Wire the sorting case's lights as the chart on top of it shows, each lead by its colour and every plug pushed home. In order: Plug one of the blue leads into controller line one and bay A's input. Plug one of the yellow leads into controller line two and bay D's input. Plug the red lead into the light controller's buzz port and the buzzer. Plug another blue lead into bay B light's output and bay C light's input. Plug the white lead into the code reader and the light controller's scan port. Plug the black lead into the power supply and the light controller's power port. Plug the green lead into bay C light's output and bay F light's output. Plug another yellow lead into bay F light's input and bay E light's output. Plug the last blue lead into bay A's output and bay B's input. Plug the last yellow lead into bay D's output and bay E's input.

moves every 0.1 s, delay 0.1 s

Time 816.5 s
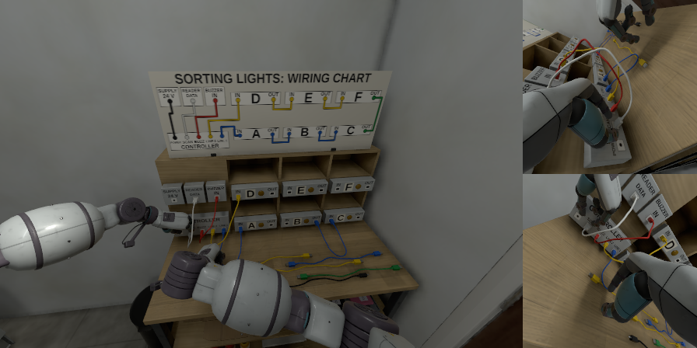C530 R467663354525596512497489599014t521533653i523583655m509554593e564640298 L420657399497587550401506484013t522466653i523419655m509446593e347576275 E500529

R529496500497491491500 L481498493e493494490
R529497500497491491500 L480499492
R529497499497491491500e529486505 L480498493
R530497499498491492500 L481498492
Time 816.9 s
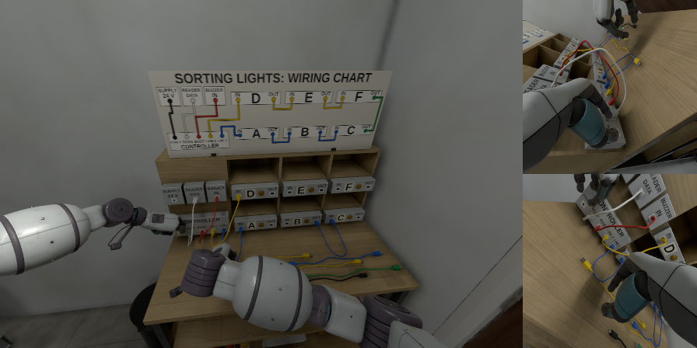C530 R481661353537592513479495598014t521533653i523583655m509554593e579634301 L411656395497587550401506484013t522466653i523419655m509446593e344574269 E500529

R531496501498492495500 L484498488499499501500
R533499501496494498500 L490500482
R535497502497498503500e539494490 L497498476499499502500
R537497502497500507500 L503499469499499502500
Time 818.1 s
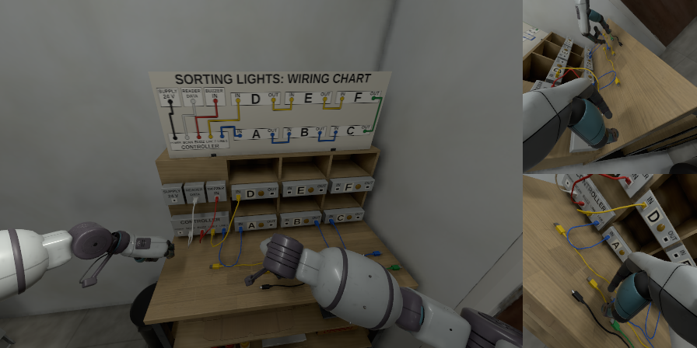C530 R517659355525597508472500596014t521533653i523583655m509554593e618627287 L415657363487590542404500472013t522466653i523419655m509446593e335567250 E500529

L530504481497489498500
R500500500500500500500 L529504482497490498500
L527503485498491499500e503506509
L523503487498492499500
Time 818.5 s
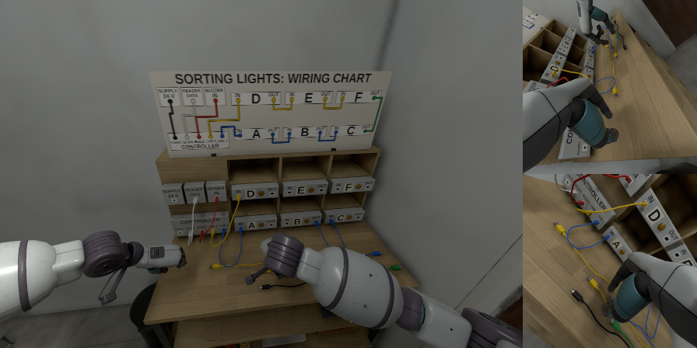C530 R517658355525597507471500596014t521533653i523583655m509554593e618627287 L426658356483591537409500459013t522466653i523419655m509446593e336570251 E500529

L518503490498493499500
L513502492498495499500
L508501494499497500500
L505501496
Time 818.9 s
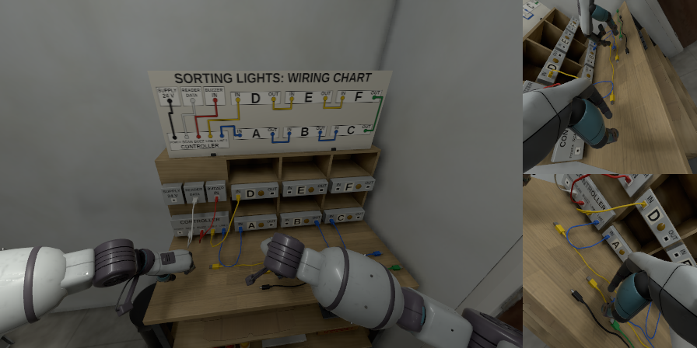C530 R517658355525597507471500596014t521533653i523583655m509554593e618627286 L434659350481593532414500449013t522466653i523419655m509446593e337572254 E500529

L503501498500499500500
hold
L500500500
hold
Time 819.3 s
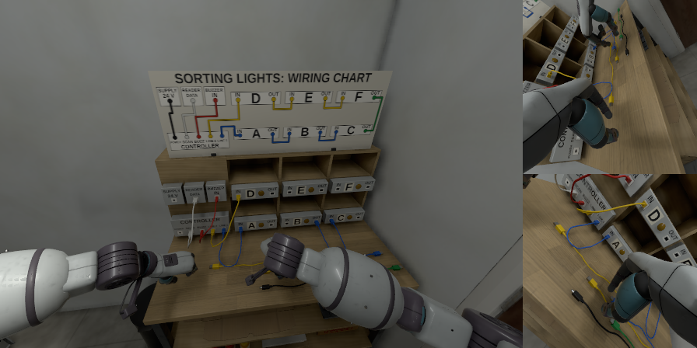C530 R517658355525597507471500596014t521533653i523583655m509554593e618627286 L435659349480593532415499448013t522466653i523419655m509446593e337573254 E500529

hold
Re494512492
Re487524483
Re482530480
Re481529480
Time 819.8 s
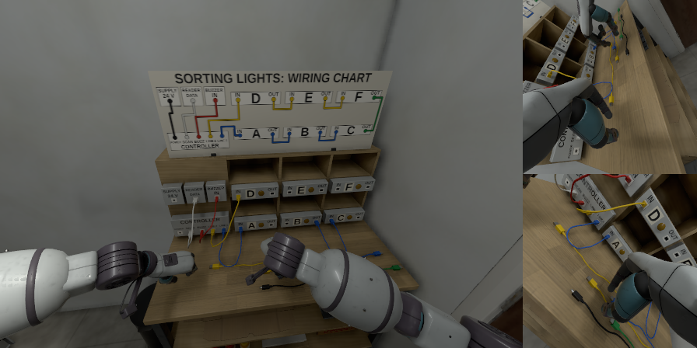C530 R517658355524597507471500596014t521533653i523583655m509554593e613636281 L435660349480593532415499448013t522466653i523419655m509446593e337573254 E500529

Re479529480
Re477528479
Re475527479
Re474526479
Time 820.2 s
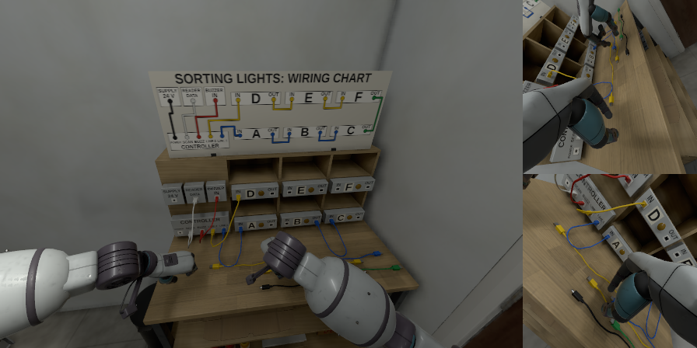C530 R517658355524597507471500596014t521533653i523583655m509554593e604647272 L435660349480593532415499448013t522466653i523419655m509446593e337573254 E500529

Re472525479
Re478518484
hold
hold
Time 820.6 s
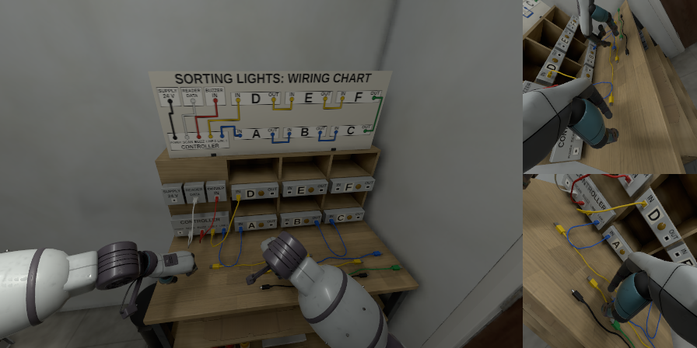C530 R517658355524597507471500596014t521533653i523583655m509554593e595655266 L435660350480593532415499448013t522466653i523419655m509446593e337573254 E500529

hold
hold
hold
R502500500t500499500i500501500 L501500500t500503501i500496500
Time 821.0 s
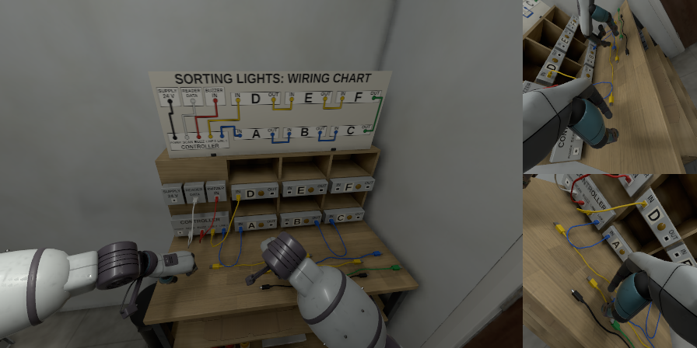C530 R517658355525597507471500596014t521533653i523583655m509554593e595655266 L435660350480593532415499448013t522466653i523419655m509446593e337573254 E500529

R505500501 L503500500500499500500t499506501i499493500
R510500501500501501500 L506500500499498499500t500509500i499490500
R514500501 L508499500499497499500t500511500i499489500
R519500502499501502500 L511499500499496499500t500511500i499489500
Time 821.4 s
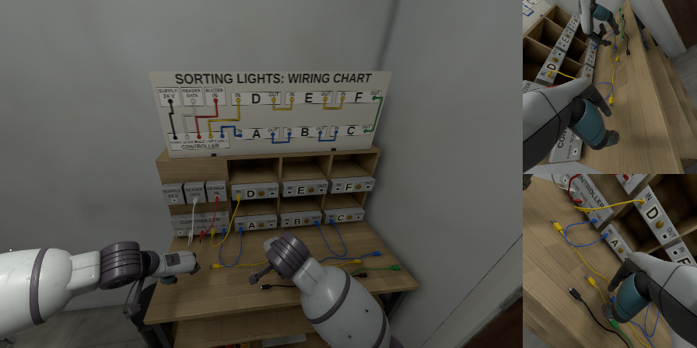C530 R521658356524597507472500596016t521532653i523584655m509554593e598654265 L437660349480593531416500446027t521475653i522409655m509446593e338574256 E500529

R524499503499501503500 L514499500499495498500t500511500i499489500
R530498504500502503500 L517499500499494498500t500511500i500489500
R534497504500503503500 L519498499498493498500t500512500i500489500
R536498503499503503500 L521497500498492498500t500512500i500489500
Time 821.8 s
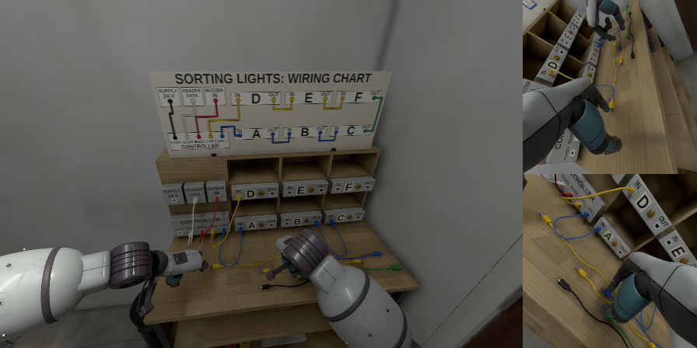C530 R533658357520598506475499597016t521532653i523584655m509554593e606653260 L444659349480594527421501439048t521489654i521394655m509446593e340577260 E500529

R537500503499502503500 L522498501498492498500t500511500i500490500
R538500504499502504500 L522499501498492498500t500511499i500490499
R539500504499502504500 L521499501498492498500t500511500i500490500
R538499505500503503500 L521499501498491497500t500511499i500491499
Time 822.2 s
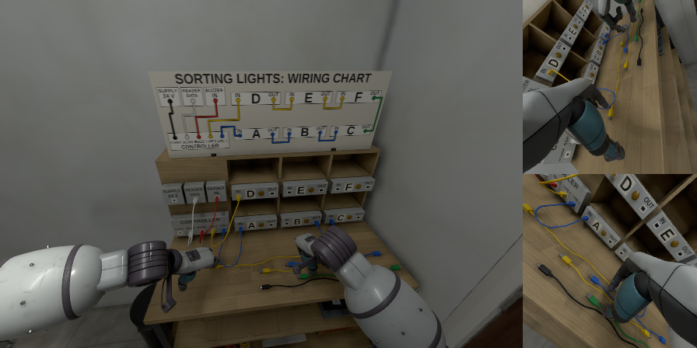C530 R548657358515599504478500598016t521532653i523584655m509554593e617650253 L453658349481596521429501430070t521503653i521380655m509446593e345583268 E500529

R538500506499503503500 L521500500498491497500t500510499i500491498
R538500506499502503500 L521499500498492498500e513510519
R539499505499502504500 L522499500498492498500
R540499505500503504500 L522499501498492498500
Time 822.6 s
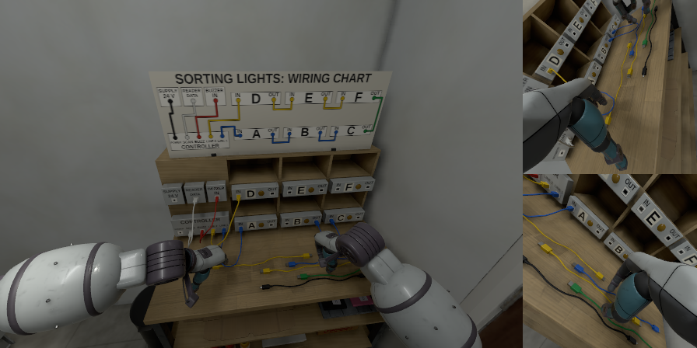C530 R564657360510599502481500598016t521532653i523584655m509554593e626646247 L462658349482597515439501421083t521513652i521372653m509446593e351588275 E500529

R541498505500503503500 L521499500498492498500t501501500
R539498504499502503500 L521499500498492498500
R538497505499502504500 L521499500498492497500
R538498504500503504500 L521499501498492497500
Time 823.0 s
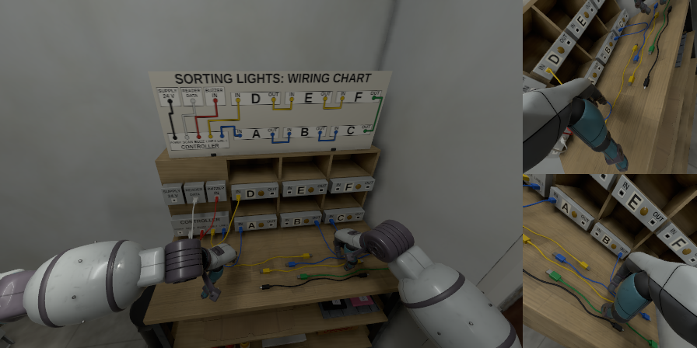C530 R579656362506600501484500599016t521532653i523584655m509554593e632642243 L470658349484598511447501415085t522514652i521372653m509446593e356592280 E500529

R537500503500503503500 L522499500498492498500e518510518
R533500503499502503500 L522499499499491498500
R527500503499502503500 L521498500499490498500
R517500502 L521499500499489497500
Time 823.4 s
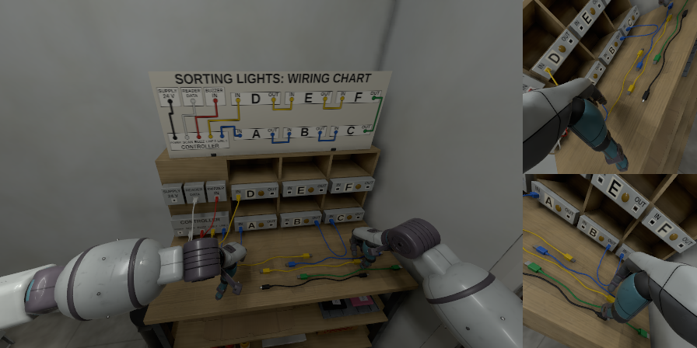C530 R595656364500600500488500599016t521532653i523584655m509554593e639637237 L480657349487599506461500408085t522514652i521372653m509446593e365599289 E500529

R507500501 L522499501499488497500
R501500500 L523499502500487497500
L524499502500487497500e527514518
L524499501500487497500
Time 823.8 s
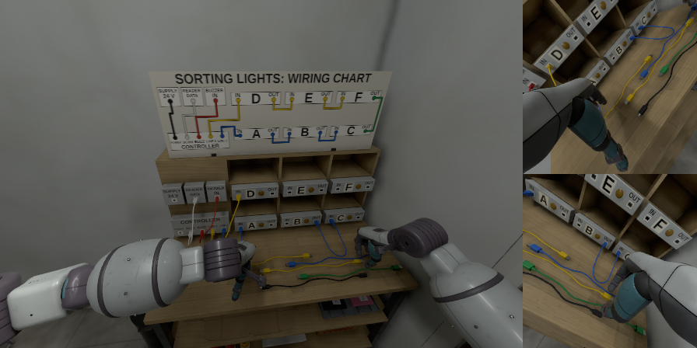C530 R597656364500600500489500599016t521532653i523584655m509554593e640637236 L490657349492600502479501402085t522514652i521372653m509446593e376605295 E500529

L523499502500487497500
L522499501500487497500
L520499501500488497500
L518499501500490498500
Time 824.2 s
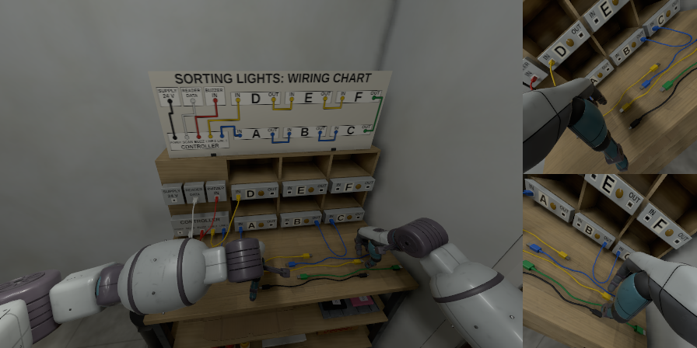C530 R597656364500600500489500599016t521532653i523584655m509554593e639637236 L500656349496600501497501400085t522514652i521372653m509446593e387612300 E500529

L516499501500491498500e521507509
L513500500500493498500
L510500500500494499500
L507501499
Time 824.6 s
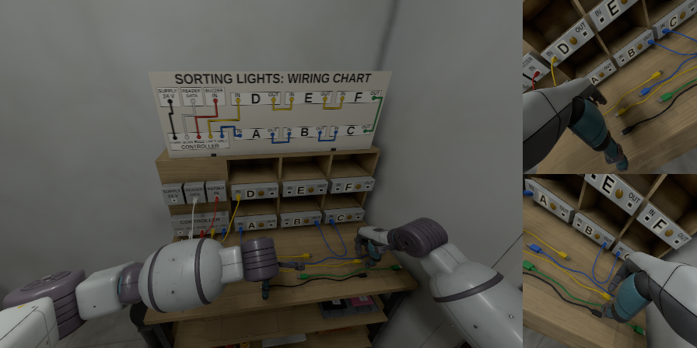C530 R597656364500600500489500599016t521532653i523584655m509554593e639637237 L506656350499600500509500400085t522514652i521372653m509446593e395615303 E500529

R500500500 L505500500500498500500
hold
hold
hold
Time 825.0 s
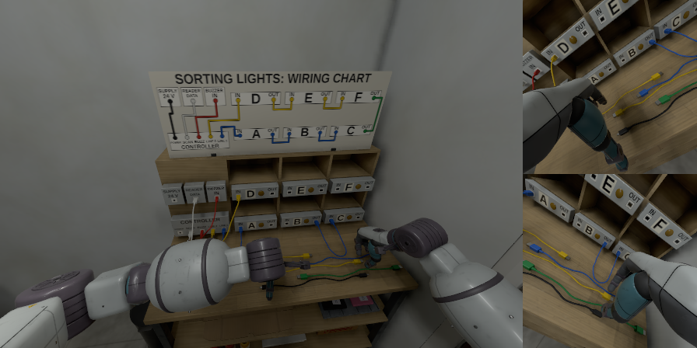C530 R597656364500600500489500599016t521532653i523584655m509554593e639637237 L507656350499600500510500401085t522514652i521372653m509446593e397616304 E500529

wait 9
L500503500t499495501i500504501
L500505500t499491501i500507501
L500507501t499489501i500509501
L500506501t500488501i500507500
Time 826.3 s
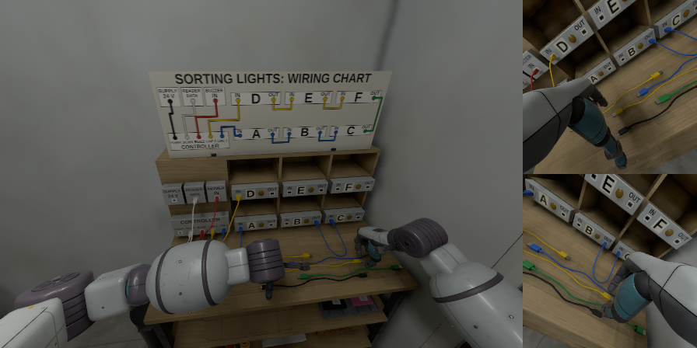C530 R597656364500600500489500599016t521532653i523584655m509554593e639637237 L507658350499600500510500401074t521508653i521381656m509446593e397617304 E500529

L500507500i500504498
L500506500501500499500i500503498
L500506500t500498498i500504499
L500506500t500495499i500507500
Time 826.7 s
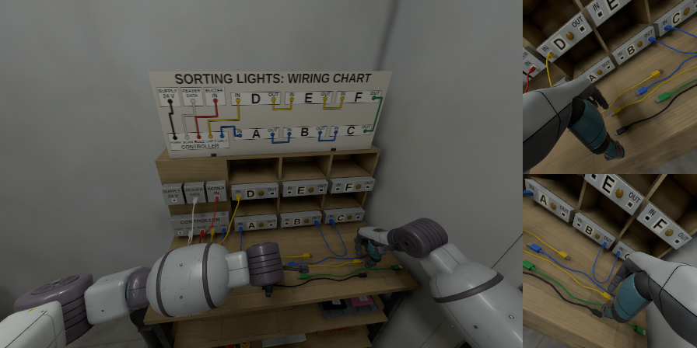C530 R597656364500600500489500599016t521532653i523584655m509554593e639637236 L507661350500600501510501401059t521497654i521389655m509446593e396618302 E500529

L500507500t500492500i500509496
L500507500t500492498i501510490
L500506500501500500500t501490492i502509485
L500506500t502489485i503509485
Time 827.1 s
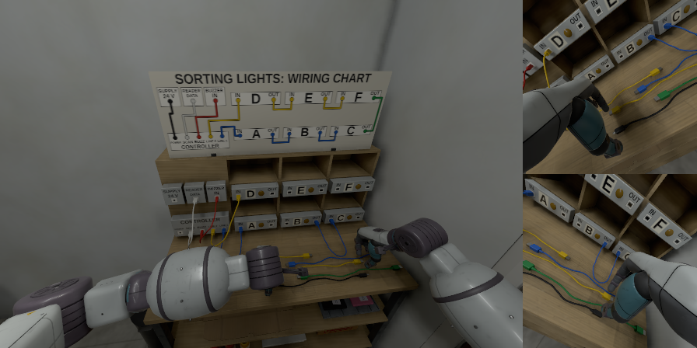C530 R597656364500600500489500599016t521532653i523584655m509554593e639637236 L507664350500600501510501401041t522486651i523403645m509446593e396619301 E500529

L500507500t502490482i502509490e500500501
L500507500t501493488i501509496
L500506501t500493494i501510499
L500506500t500491498i500505500
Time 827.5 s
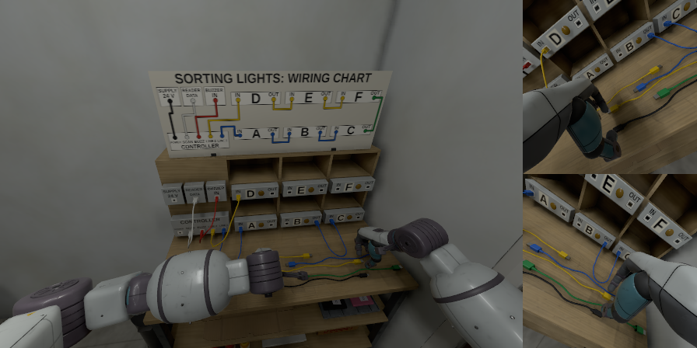C530 R597656363500600500489500599016t521532653i523584655m509554593e639637236 L507666350500600502510502401024t524475634i525415635m509446593e396619301 E500529

L500507500t500491499i500505500
L500507500501500500500i500503500
L500506500t500499500
L500506500t501500500i500501500
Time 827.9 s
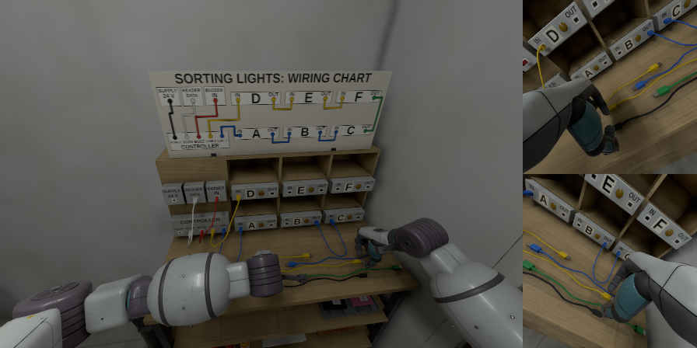C530 R597656363500600500489500599016t521532653i523584655m509554593e639637236 L507669350500600502510502401013t524466633i526420635m509446593e396621300 E500529

L500506500t500498500
L500505500t501500500i500501500
L500504500t501497499i501505498m500500497
L500504500t500498500i500499500m500499500
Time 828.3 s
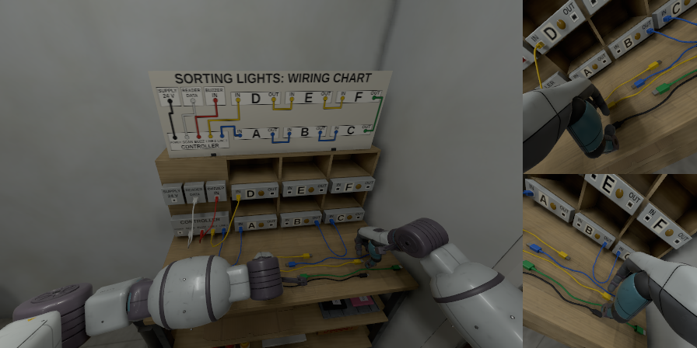C530 R597656363500600500489500599016t521532653i523584655m509554593e639637236 L507671350500600502510502401011t525465633i526421635m509446592e396622299 E500529

L500505500i500498500
L500505500
L500504500
L500504499
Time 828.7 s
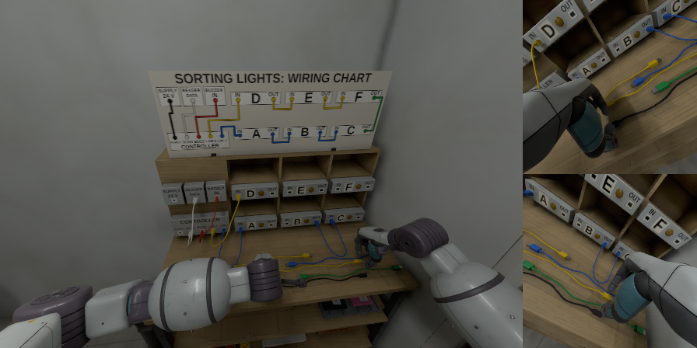C530 R597656363500600500489500599016t521532653i523584655m509554593e639637236 L507673350500600502510502401011t524463633i526419635m509445593e396622299 E500529

L500504499
L500505500
L500504500
L500504500
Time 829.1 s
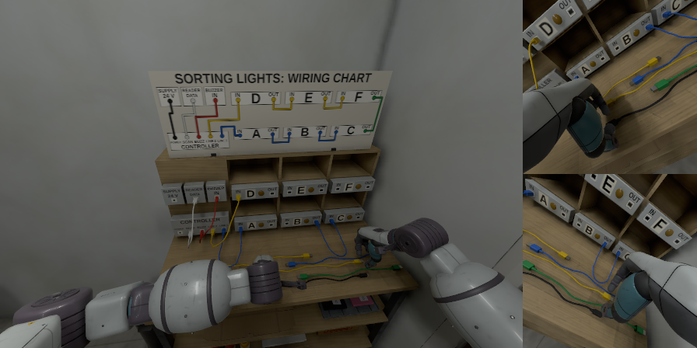C530 R597656363500600500489500599016t521532653i523584655m509554593e639637236 L507675350500600502510502401011t524463633i526419635m509445593e396623298 E500529

hold
hold
hold
L500503500e499498501
L500506500
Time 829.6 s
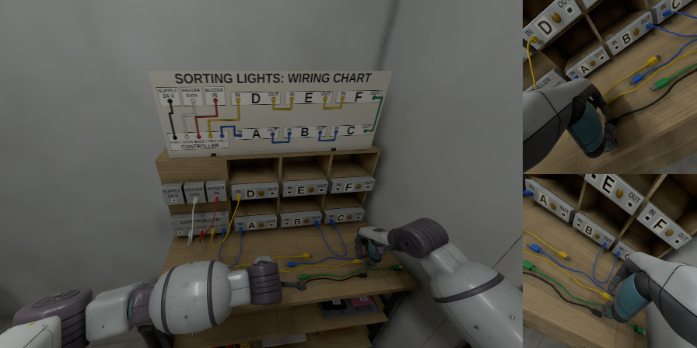C530 R597656363500600500489500599016t521532653i523584655m509554593e639637236 L507676350500600503510503401011t524463633i526419635m509445593e396623298 E500529

L500507501
L500506501
L499504501
L499503500
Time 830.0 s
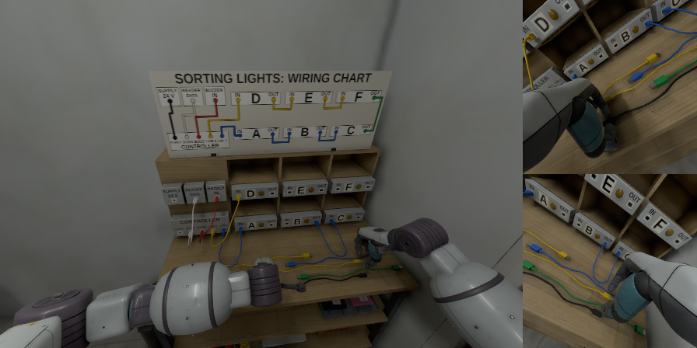C530 R597656363500600500489500599016t521532653i523584655m509554593e639637236 L507678350500600502510502401011t524463633i526419635m509445593e396624298 E500529

L500503500
L500503500
L500503500
L500503499
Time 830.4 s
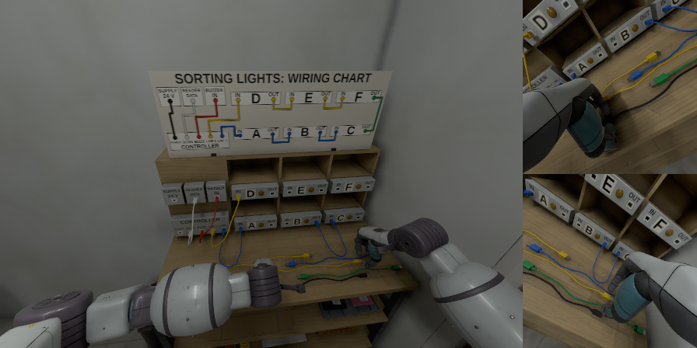C530 R597656364500600500489500599016t521532653i523584655m509554593e639637236 L507679350500600502510502401011t524463633i526419635m509445593e396624297 E500529

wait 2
Lt500501501i500501501
hold
Lt500499500i500501500
Lt500497499i500503499m500501497
Lt500495498i500504498m500501496
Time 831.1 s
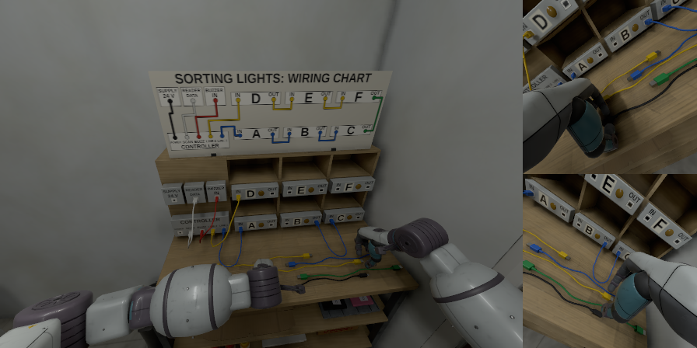C530 R597656364500600500489500599016t521532653i523584655m509554593e639637236 L507680350500600503511503401010t524463633i526420635m509445593e396624297 E500529

Lt500496499i500503499
Li500502500m500500496
Lm500500496
Lt500499500i500501500m500500496
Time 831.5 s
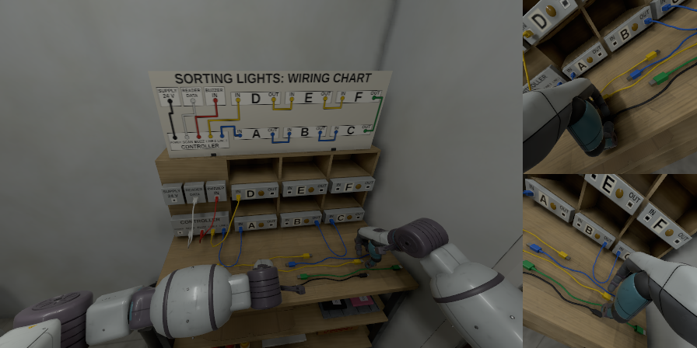C530 R597656364500600500489500599016t521532653i523584655m509554593e639637236 L507680350500600502510502401003t524459632i527424634m509446587e396624297 E500529

Lt500497500i500503500m500500496
Lt500497499m500500496
L500500500t500496499i500503499m500500496
Li500503499m500500497
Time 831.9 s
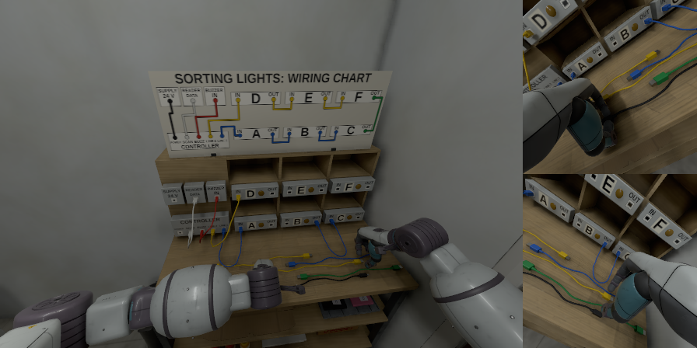C530 R597656364500600500489500599016t521532653i523584655m509554593e639637236 L507680350500600503510503401000t524456632i527426634m509446582e396624297 E500529

Lm500499497
Lt501497500
Li501503499m500499499
hold
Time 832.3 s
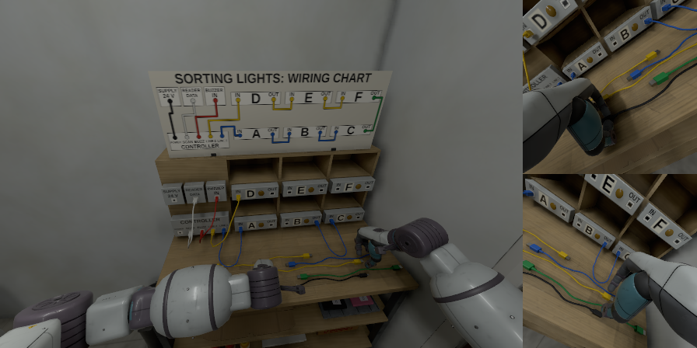C530 R597656364500600500489500599016t521532653i523584655m509554593e639637236 L507680350500600502510502401000t524455632i527427634m509445579e396624297 E500529

Lt501497499i501504499
Li500504499
Lt500496499
L500500500
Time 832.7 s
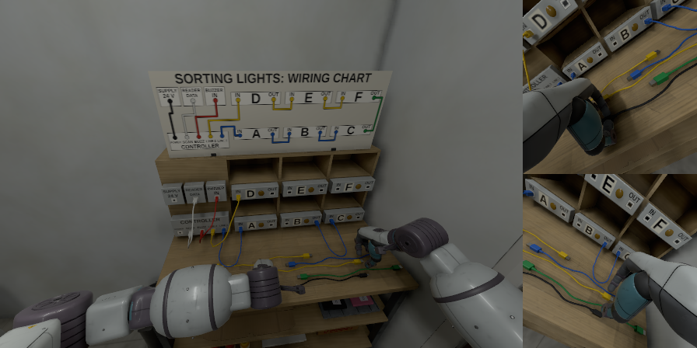C530 R597656364500600500489500599016t521532653i523584655m509554593e639637236 L507680350500600503510503401000t524455632i527427634m509445579e396624297 E500529

hold
hold
hold
L500497500
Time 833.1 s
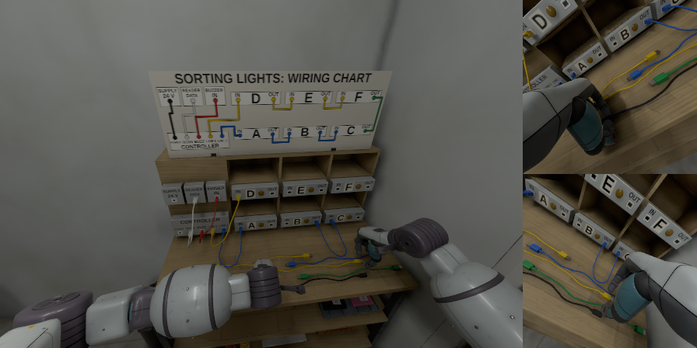C530 R597656364500600500489500599016t521532653i523584655m509554593e639637236 L507680350500600503510503401000t524455632i527427634m509445579e396624297 E500529

L501495500
L501493501
L501493501
L500492500
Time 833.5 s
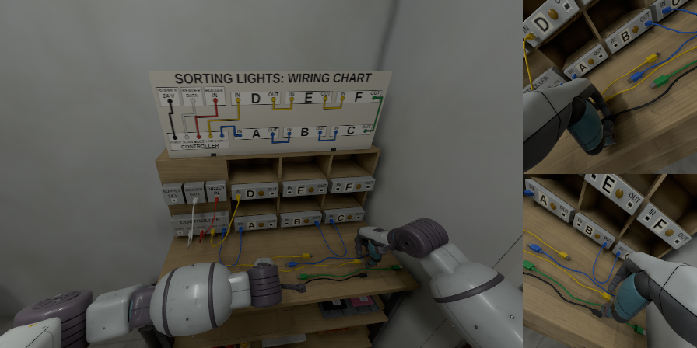C530 R597656364500600500489500599016t521532653i523584655m509554593e639637236 L507677350500600503510503401000t524455632i527427634m509445579e396624298 E500529

L501492500
L501492500500499500500e501496504
L501492500
L502489501500500501500
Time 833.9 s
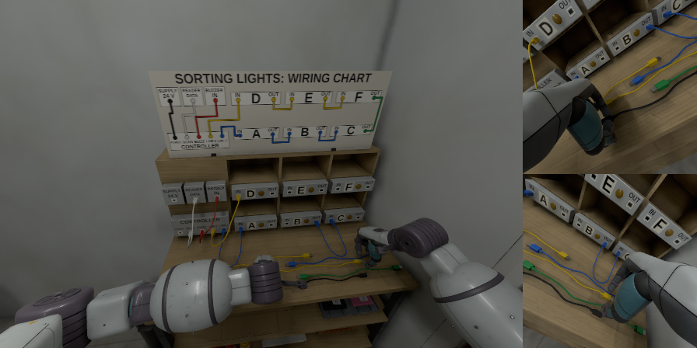C530 R597656364500600500489500599016t521532653i523584655m509554593e639637236 L507674350500600503511503401000t524455632i527427634m509445579e397623299 E500529

L503487501500501502500
L504485502500502502500
L503485502
L503484502499501502500e504491509
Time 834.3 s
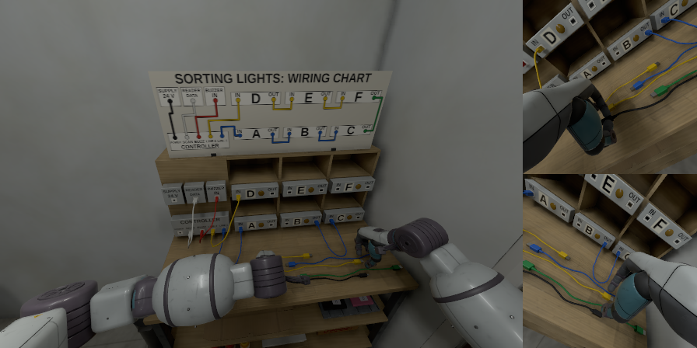C530 R597656364500600500489500599016t521532653i523584655m509554593e639637236 L509668351498600503509503400000t524455632i527427634m509445579e398621301 E500529

L504484502499501502500
L505484502500502502500
L505486500500502502500
L504485501500501502500
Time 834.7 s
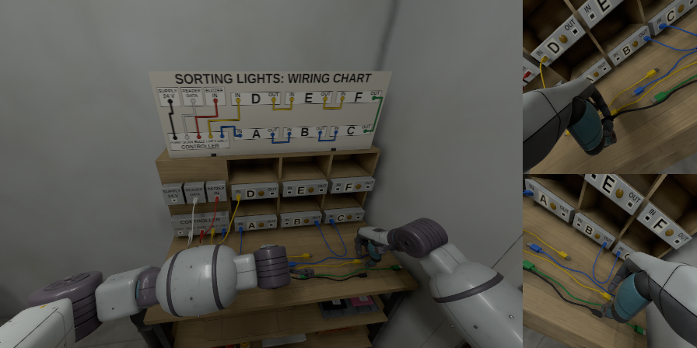C530 R597656364500600500489500599016t521532653i523584655m509554593e639637236 L510661351495600502507503400000t524455632i527427634m509445579e401618305 E500529

L503486502500501502500
L502491501
hold
hold
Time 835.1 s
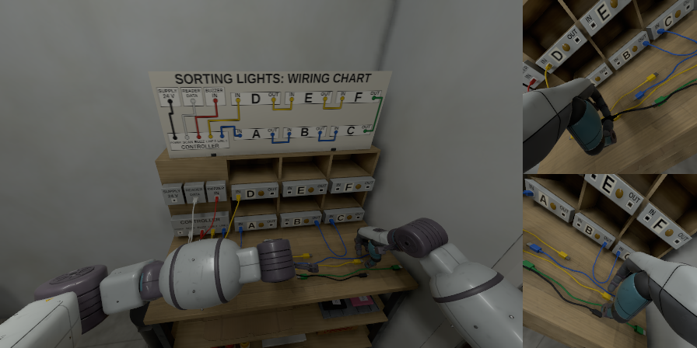C530 R597656364500600500489500599016t521532653i523584655m509554593e639637236 L511658352493600503506503400000t524455632i527427634m509445579e402616307 E500529

hold
L501499501
L502497501
L503494501499501501500e504494506
L505490501
L507487501499502502500
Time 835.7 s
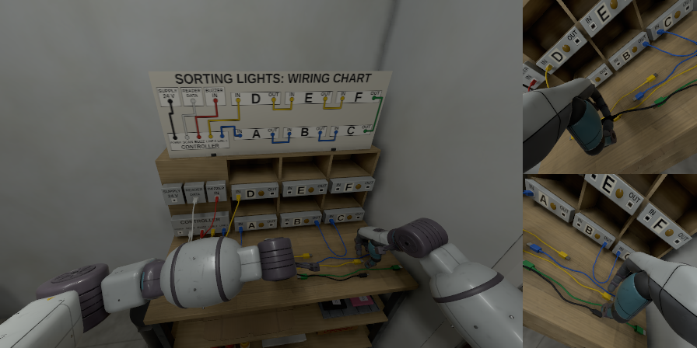C530 R597656364500600500489500599016t521532653i523584655m509554593e639637236 L512656352492600502505502400000t524455632i527427634m509445579e404614309 E500529

L508485501499502502500
L509481502499502502500
L510480502499502502500
L511480502499502503500e513488513
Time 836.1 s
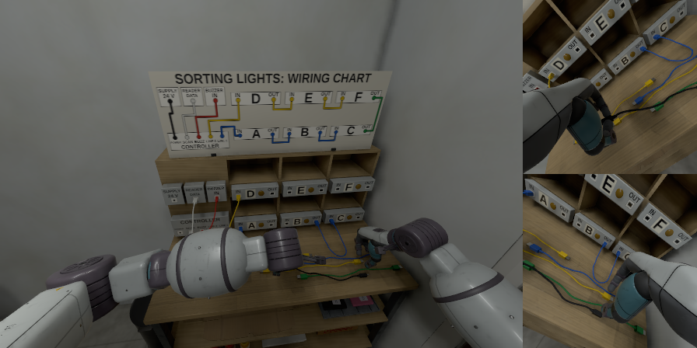C530 R597656364500600500489500599016t521532653i523584655m509554593e639637236 L516649353490599501502501400000t524455632i527427634m509445579e409612313 E500529

L511480503499502503500
L511479502499503502500
L511480502500503502500
L512480503500503501500
